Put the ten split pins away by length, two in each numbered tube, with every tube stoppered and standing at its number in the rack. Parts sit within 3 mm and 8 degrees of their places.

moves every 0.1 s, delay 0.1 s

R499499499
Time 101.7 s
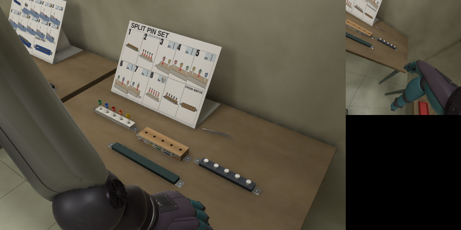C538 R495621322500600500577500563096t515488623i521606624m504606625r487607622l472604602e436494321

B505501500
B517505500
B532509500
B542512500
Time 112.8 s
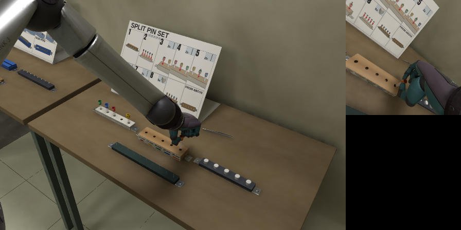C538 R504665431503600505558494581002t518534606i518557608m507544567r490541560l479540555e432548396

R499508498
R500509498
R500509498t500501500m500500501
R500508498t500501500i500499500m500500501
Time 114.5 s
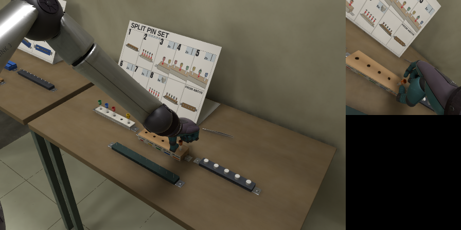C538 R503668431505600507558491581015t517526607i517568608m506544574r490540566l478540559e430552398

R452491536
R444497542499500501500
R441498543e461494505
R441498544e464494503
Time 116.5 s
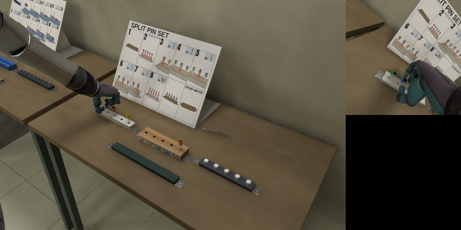C538 R436672482503600505558495581015t517526607i517568608m506544574r490540566l479539559e397556401

R501498500
R501497501t500505500i500495500
hold
Ri501495500
Ri501495500
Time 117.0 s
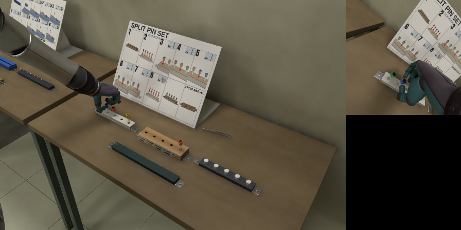C538 R436671483503600505558494581009t517530607i518564608m506544574r490540566l479539559e398555401

Rt501501500i501495500
Rt500502500i500495500
Rt500503500i500495500
Rt500504500i500495500
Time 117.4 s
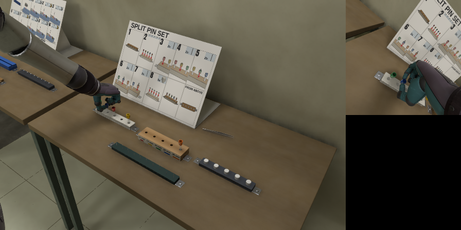C538 R436671483503600505558494581004t517532607i518558608m506544574r490540566l479539559e398555401

Rt500501499i500498499r500500499
Rt501503498i501496497m500500497r500500497l500500498
R500498499
R499491499t501505498i501495498m500500497r500500497l501500497
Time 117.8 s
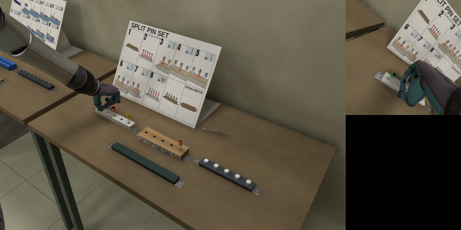C538 R436671483503600505558495581002t518533606i518557608m506544572r490540565l479539558e398555401

R499481499t500504498m500500497r500500497
R499466498m500500497r500500497l501501498
R502455495m500500497r500500497l500500498e507461492
R517459485e510462491
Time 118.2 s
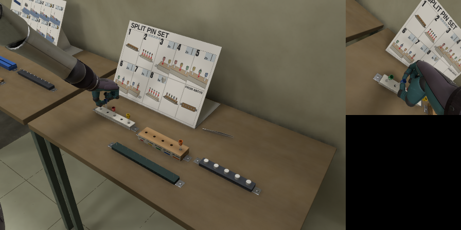C538 R436665483503600505558494581001t518534606i519557609m506544568r490540561l479540555e398551401

R533472474i501495497m500500497r500501498l500501498e513470492
R547487464499500500500
R552494458
R553497456m500501499r500501499l500501499
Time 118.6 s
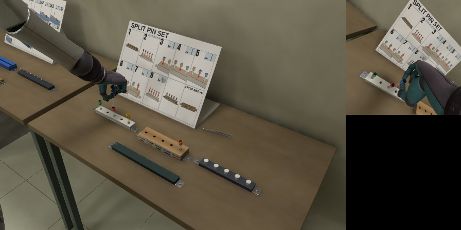C538 R447656475503600505558494581001t518534606i519557608m506544565r490541559l479541553e401540398

R553498454e515494498
R552498454e517497499
R552499454r500501499e521499499
R552500455e524500498
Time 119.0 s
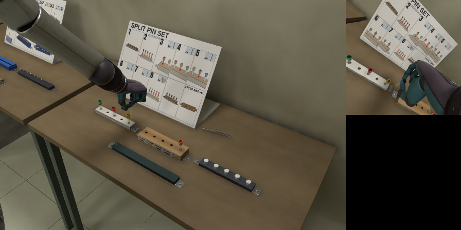C538 R465655461503600504558495581002t518534606i519557608m506545564r490541558l478542552e406537397

R552501455e529502498
R552500456e533501496
R551501457e535504496
R548507460e534510497
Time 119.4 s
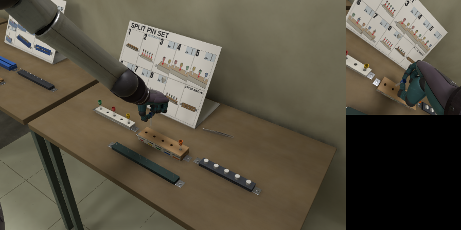C538 R482656447503600504558495581002t518534606i519557608m506545564r490542558l478542552e415537397

R542515464e531518499
R529522475e523524502
R515525487e514525504
R505519495
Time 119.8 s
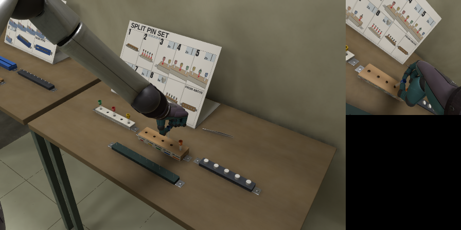C538 R495661436503600504558495581002t518534606i519557608m506545564r490542558l478542552e425542396

R501510498
hold
hold
hold
R501501499502500499500
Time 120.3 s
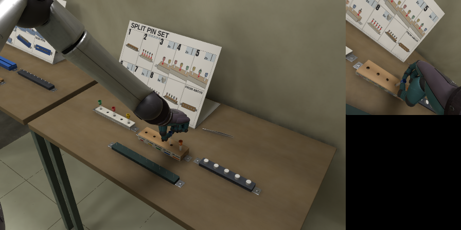C538 R496665436503600504558495581002t518534606i519557608m506545564r490542558l478542552e427546397

R503503499504500498500
R503506499504500498500
R502508499
R502509499
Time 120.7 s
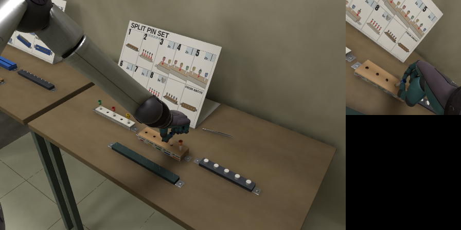C538 R497666436504600507558491581002t518534606i519557608m506545564r490542558l478542552e426549398

R501509498t500502499i501496498
R501507498t500501500i500499500
R500504498t500499500i500501500
R500502498t500496501i499503500
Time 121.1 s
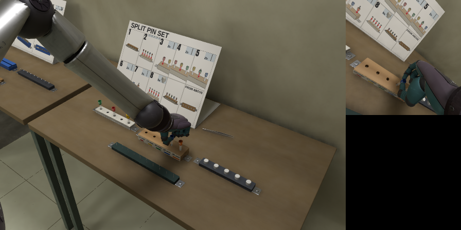C538 R497669436505600508558491581002t518534607i519557609m506545564r490542558l478542552e426553399

Rt500494501i500505499
Rt499491500i499511499m500499504r500498503l500499502
Rt499496499i499508499m500500506r500497504l500498505
Rm500500506r500499506
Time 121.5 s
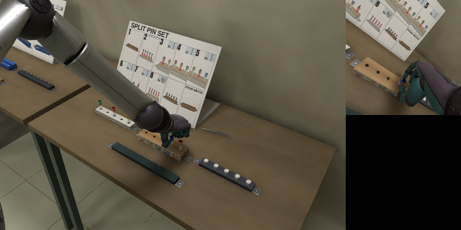C538 R497670436505600508558491581014t518525607i518566608m506544567r490541559l478541554e426553399

Rm500500505l500500503
Rt500501500m500499504r500501503l500500502
Rr500500502
R497492501r500500502
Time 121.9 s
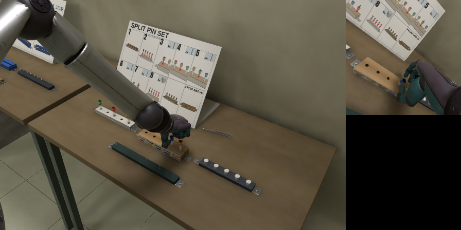C538 R497670436505600508558491581015t517526606i517568607m506543574r490540565l478540558e426553399

R493479505l501499501
R481474515
R464480527499500500500
R451491538
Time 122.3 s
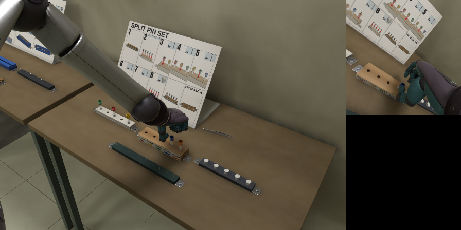C538 R494664439505600508558491581014t517526606i517568608m506543574r490540566l479539559e424549399

R444497543
R443499544e465496503
R441498543499500501500e467495501
R441498542
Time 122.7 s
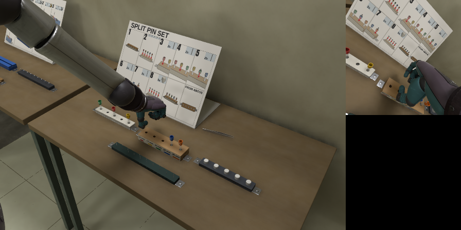C538 R473663455505600507558492581014t517526606i517568608m506543574r490540566l479539559e409545400

R442498542
R443499542
R442500543
R442501544
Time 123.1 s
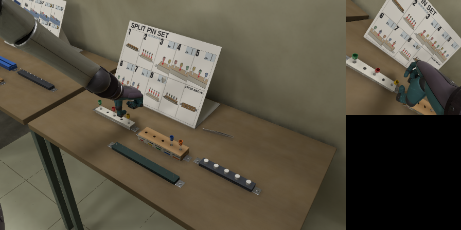C538 R456663467504600506558493581014t517526606i517568608m506543574r490540566l479539559e401546400

R441502544499500500500
R444505542
R449510539
R461516530500500501500
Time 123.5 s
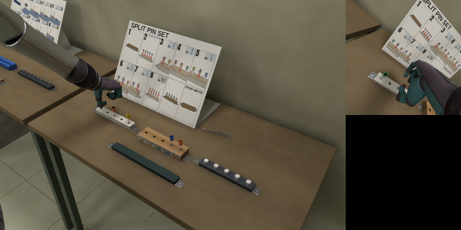C538 R435665483504600505558494581014t517526606i517568608m506543574r490540566l479539559e396550400

R477522517500500501500
R491520506
R498513501
hold
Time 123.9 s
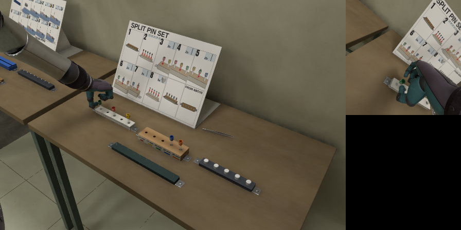C538 R429671488503600504558495581014t517526606i517568608m506543574r490540566l479539559e397557401

hold
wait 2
R499498498
Rt500505500i500495500
hold
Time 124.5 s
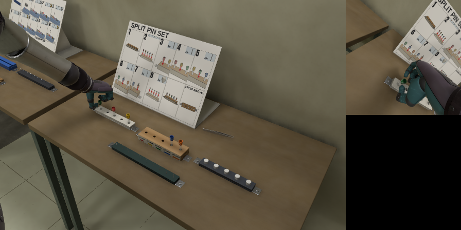C538 R429672488503600505558494581013t517527606i517567608m506543574r490540566l479539559e396558402

R499498498i500495500
Ri500495500
Rt500501500i500495500
Rt500502500i500495500
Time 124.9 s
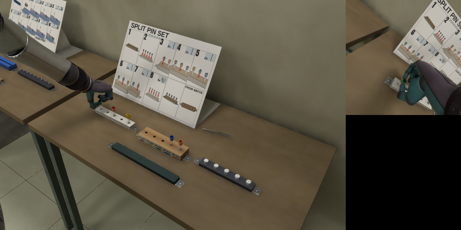C538 R428671488503600505558494581006t517531606i518561608m506543574r490540566l479539559e396558402

Rt500503500i500495500
Rt500503500i501495500
R500499499t500500499i500498499
R500499499t501502498i501497497m500500497r500500497l500501498
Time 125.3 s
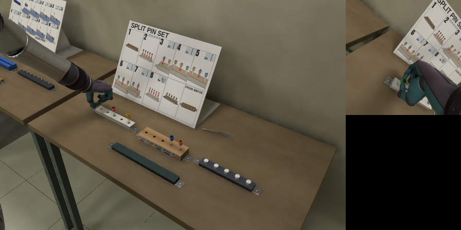C538 R428671488503600505558494581002t517533607i518557609m506543574r490540566l479539559e396558402

R500498499l501500497
R501491499t501505498i501496498m500500497r500500497l501500497
R501482498m500500497r500500497l500500498
R502467498m500500497l500500498
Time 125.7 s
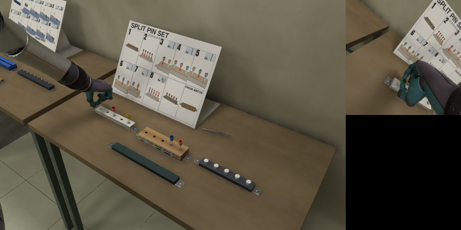C538 R429670488503600505558494581002t518534606i519557607m506543570r491540563l479539556e396557401

R504456495t500503499m500500497r500500497l500500498
R517459484
R532471471m500500497r499501498l500501498
R545486461
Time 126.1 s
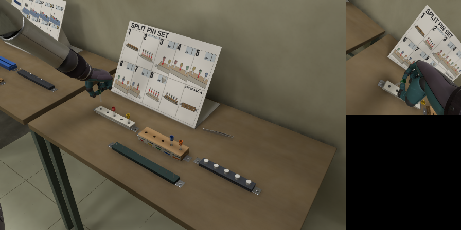C538 R432658486503600505558494581001t518534606i519557608m506543567r491540560l479539554e398546400

R551494457
R553498456m500501499r500501498l500501499
R554498456e514493498
R553500456e517496499
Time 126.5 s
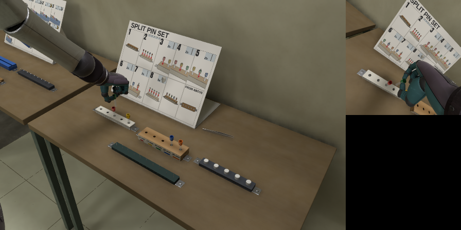C538 R449656472503600505558494581002t518534606i519557608m506544565r490542558l478541552e401539398

R554500456e521497499
R554500456e523499499
R554499457
R553498457
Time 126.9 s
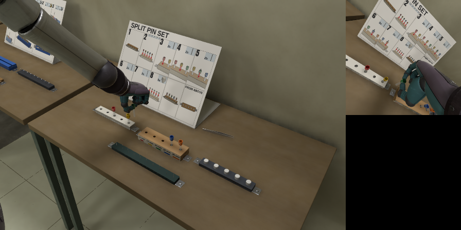C538 R467656459503600505558494581002t518534606i519557608m506544564r490542557l478541552e407538397

R551498458
R548505460
R542515464e530515500
R529523475e523522503
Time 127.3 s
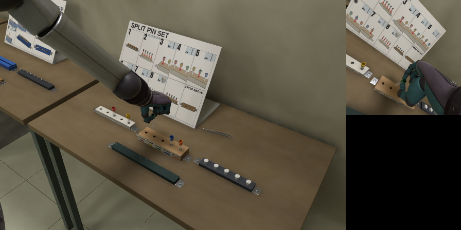C538 R484657446503600505558494581002t518534606i519557608m506544564r490542557l478541552e416538397

R514525486e512524505
R504518495e502519505
hold
hold
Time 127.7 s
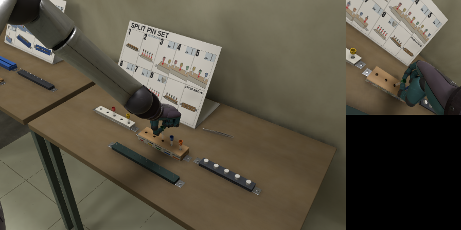C538 R490664441503600505558495581002t518534606i519557608m506544564r490542557l478541552e421545398

R500500499
hold
hold
hold
R500505499
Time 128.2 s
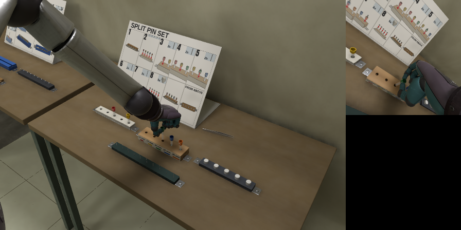C538 R490665441503600505558494581002t518534606i519557608m506544564r490542557l478541552e421546398

R500510499
R500513498
R500512498i500497499
R500509498t500501500i500499500
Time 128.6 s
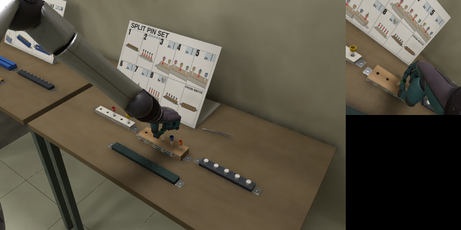C538 R490667441503600505558495581002t518534606i519557608m506544564r490542557l478541552e421549399

R501506498t500499500i500501500
Rt500496501i500503499
Rt500494501i500505500
Rt499491501i499510500m500499504r500500503l500499503
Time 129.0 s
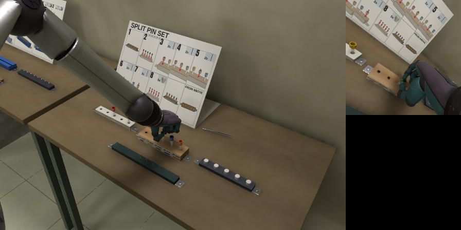C538 R490670441503600505558494581004t518532607i519559608m506544564r490542557l478541552e421552400

Rt499496500i499507500m500500506r500499504
Rt499499499m500500506r500499503
Rm500500505r500498504l500500502
Rm500500504
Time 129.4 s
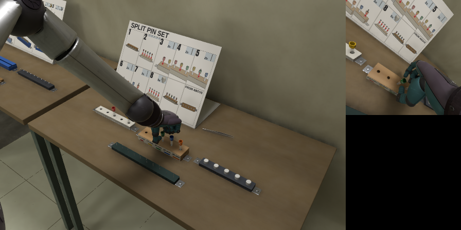C538 R490670441503600505558494581015t517525607i518567608m506544570r490541561l478540555e421552400

R498492501r500499503l500500502
R495480503r500500502
R485475512l500500502
R471479523r500501501
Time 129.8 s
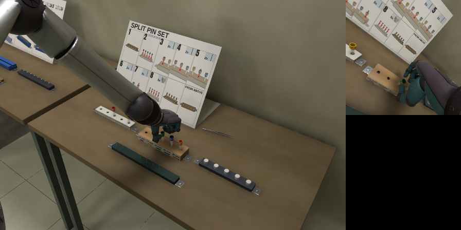C538 R490668441503600505558494581015t517526607i517567608m506544574r490539564l478540557e421550399

R458489533r500501501l501500501
R452496538l501499502
R450499540l501499501e474497502
R450499540e477498501
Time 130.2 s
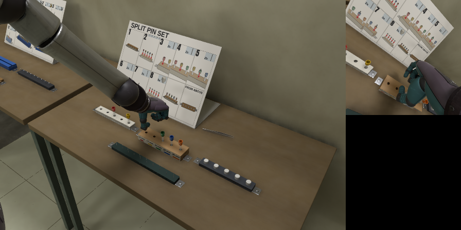C538 R478663451503600505558494581015t517526607i517568608m506544574r490540566l479540559e412545399

R453503537
R459512533
R470520523
R482523513
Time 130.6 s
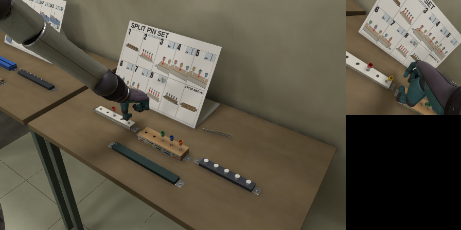C538 R462664463503600505558494581015t517526607i517568608m506544574r490540566l479539559e405546400

R493519504
R498511500
hold
hold
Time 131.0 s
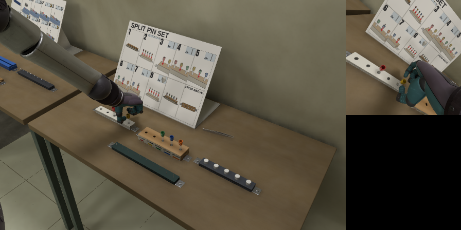C538 R458671467503600504558495581015t517526607i517568608m506544574r490540566l479539559e402553401

hold
hold
R501498499t500505500i500495500
hold
Rt501504500i501495500
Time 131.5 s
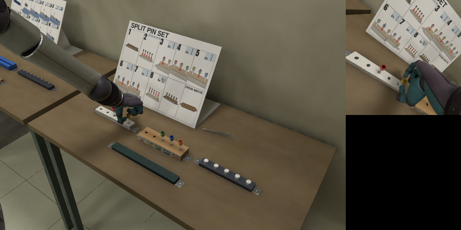C538 R458671467503600505558494581011t517528607i517565608m506544574r490540566l479539559e401554401

Rt501502500i501495500
Ri500495500
Rt500502500i500495500
Rt500503500i501495500
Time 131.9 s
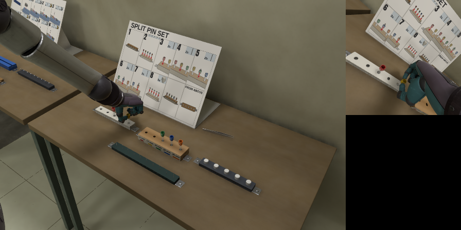C538 R458671467503600505558494581005t518531607i518559608m506544574r490540566l479539559e402553401

Rt500501500i500499500
Rt500501498i500498498r500500499
Rt500503497i500497497m500500497r500500497l500500497
R500498498
R500492498t500503499i500496499m500500497r500500497l501500497
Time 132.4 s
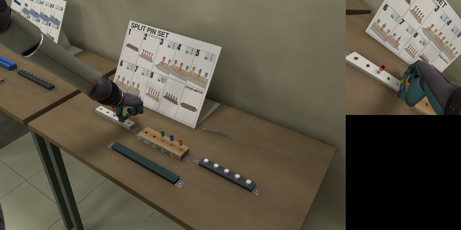C538 R458671467503600505558494581002t518533606i518557607m507544572r490540564l479539558e402553401

R501484497i501495499m500500497r500500497l501501498
R509477490m500500497l501501498
R519475482m500500497r500500497l500500498
R532481471m500500497l500500498
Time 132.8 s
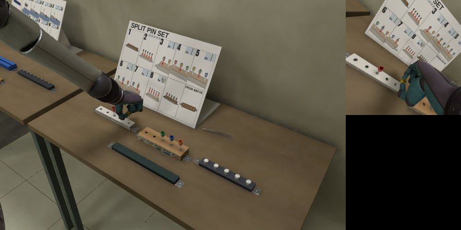C538 R459667466503600505558494581002t518534606i519557608m507544569r490540561l479540555e402550401

R541489463
R547496457m500500497r500501498l500501499e525496498
R547499457e528499498
R539502464e524504499
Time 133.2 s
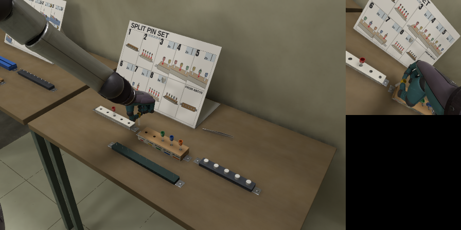C538 R471663456503600505558494581002t518534606i519557608m507544565r490540559l479540553e408545400

R528506473r499502499l500501499
R515505484
hold
hold
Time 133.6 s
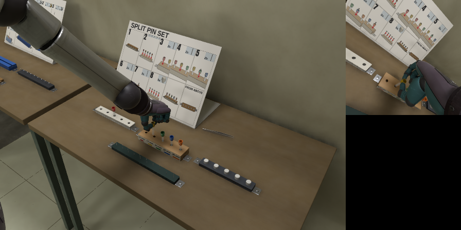C538 R482664446503600505558494581002t518534606i519557608m507544564r490542557l478542552e414547400

hold
hold
R499503500502500498500
R499504501504500497500
R499507501504500496500
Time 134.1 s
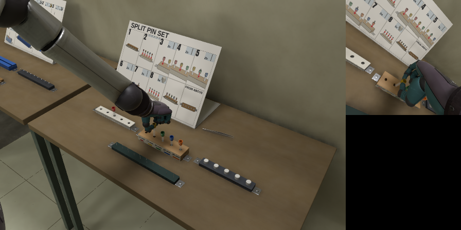C538 R483665446503600505558494581002t518534606i519557608m507544564r490543557l478542552e414548400

R500507500
R500509499501500499500
R500509499i500497498
R500507499t500501500i500499499
